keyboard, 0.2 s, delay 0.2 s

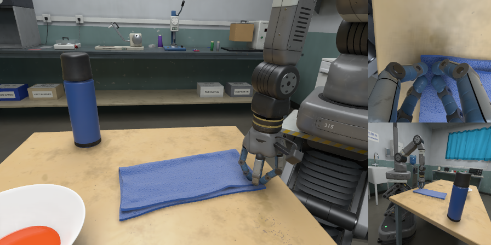R 177 319 439, 0 100 0, -90 0 44, 12, tips 0 -13 123, 13 0 123, 0 12 123, -13 0 123. Camera 337, 1 39 92, 100 -2 0

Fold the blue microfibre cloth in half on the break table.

> a13 r26 s2 k1 j2 z49 thumb 0 -15 0 index 15 0 0 middle 0 15 0 ring -15 0 0
